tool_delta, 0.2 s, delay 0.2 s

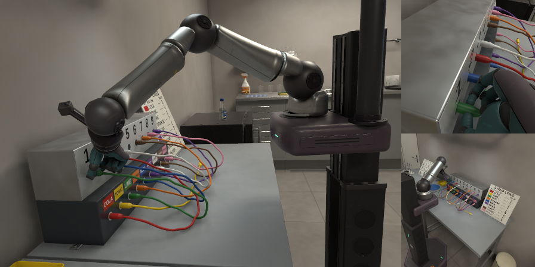R -287 252 722, -49 87 10, 21 0 98, 3, tips 17 34 106, 19 58 108, 7 45 62, -10 43 56, -22 42 51. Base. Camera 416, -1 21 98, 100 7 0

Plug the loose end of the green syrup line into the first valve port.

R499499501500500500513t500490500i498511499m500499505r500498503l501498502 B500500500
